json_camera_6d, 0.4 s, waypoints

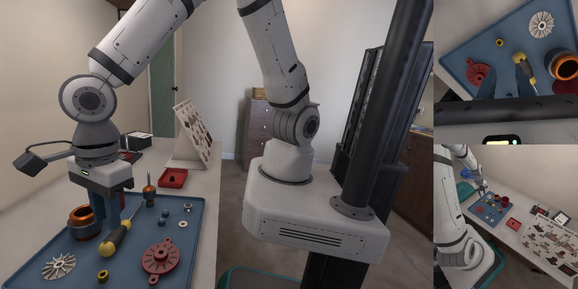R -207 140 380, -5 94 32, -88 -20 42, 30. Base. Camera 1164, 6 -95 -31
{"arm": {"position": [-0.207, 0.140, 0.380], "rotation": [-0.463, 0.263, -0.846, -0.885, -0.195, 0.423], "gripper": 0.030}, "base": [0.000, 0.000, 0.000]}

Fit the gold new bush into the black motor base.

{"arm": {"position": [-0.212, 0.182, 0.363], "rotation": [-0.431, 0.262, -0.864, -0.901, -0.184, 0.394], "gripper": 0.030}, "base": [0.000, 0.000, 0.000]}
